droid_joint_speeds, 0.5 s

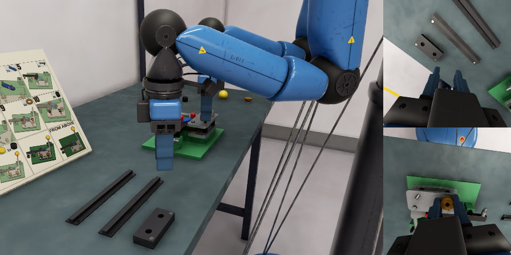R joints -46 2 106 0 -107 -154, 332 43 96, 0 0 -100, -34 94 -1, 27. L joints 35 -15 125 0 -110 -1, 287 361 115, 0 0 -100, 57 -82 0, 32. Torso joints 819. Base. Camera 36 795 379, 38 -85 -37, -91 -42 3

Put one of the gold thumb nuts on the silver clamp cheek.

[0.00, -0.01, -0.02, 0.00, 0.03, 0.00, 0.77, 0.00, 0.00, 0.00, 0.00, 0.00, 0.00, 0.66, 0.000, 0.000, 0.000, 0.000]
